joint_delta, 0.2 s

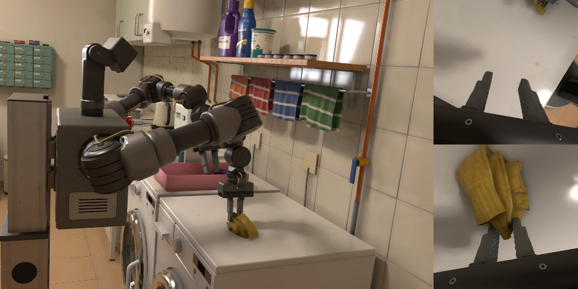R joints 111 -7 -116 84 -70 23 88, 519 -9 882, 0 -11 -99, -100 -2 0, 21. L joints 120 44 -106 117 -62 19 -80, 502 200 995, 13 -35 -93, -93 -36 0, 40. Torso joints 638. Base. Camera -50 -1242 1375, 36 92 -18, 93 -35 8

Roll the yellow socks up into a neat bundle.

R500500500500500501500500 B500500500
